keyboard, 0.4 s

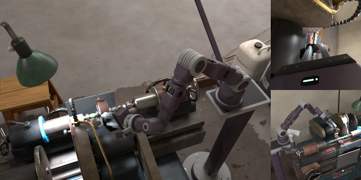R -112 914 610, -65 57 50, -44 -82 37, 33. Camera 1928, 0 77 64, 100 0 0

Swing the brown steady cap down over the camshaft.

> x12
